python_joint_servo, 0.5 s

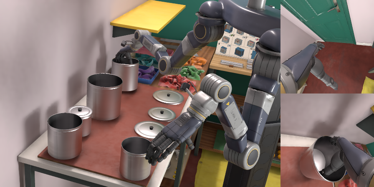R joints 71 44 11 54 0 -61 -12, 251 -790 153, 0 0 -100, 35 -94 0, 96, tips 14 -17 119, 21 118 116, 5 115 118, -12 119 114, -27 115 94. L joints 34 27 -17 118 12 -107 2, 456 301 302, 0 0 -100, -98 -19 0, 96, tips 15 29 113, 21 -123 113, 4 -123 114, -13 -124 111, -29 -119 91. Torso joints 728. Base. Camera 896 1106 910, -34 -84 -42, -94 33 9
right.servo_j([1.243, 0.771, 0.196, 0.949, -0.005, -1.068, -0.217])
right.gripper.move(0.096)
right.move_thumb(0.014, -0.017, 0.119)
right.move_index(0.021, 0.118, 0.116)
right.move_middle(0.005, 0.115, 0.118)
right.move_ring(-0.012, 0.119, 0.114)
right.move_little(-0.027, 0.115, 0.094)
left.servo_j([0.587, 0.475, -0.293, 2.066, 0.204, -1.865, 0.035])
left.gripper.move(0.096)
left.move_thumb(0.015, 0.029, 0.113)
left.move_index(0.021, -0.123, 0.113)
left.move_middle(0.004, -0.123, 0.114)
left.move_ring(-0.013, -0.124, 0.111)
left.move_little(-0.029, -0.119, 0.091)
torso.move(0.728)
base.move(0.000, 0.000, 0.000)

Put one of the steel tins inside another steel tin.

right.servo_j([1.241, 0.775, 0.195, 0.965, -0.007, -1.088, -0.214])
right.move_thumb(0.015, -0.026, 0.115)
right.move_index(0.021, 0.119, 0.116)
right.move_middle(0.004, 0.120, 0.117)
right.move_ring(-0.012, 0.121, 0.113)
right.move_little(-0.028, 0.117, 0.092)
left.move_thumb(0.014, 0.030, 0.113)
left.move_ring(-0.012, -0.123, 0.111)
left.move_little(-0.029, -0.120, 0.089)
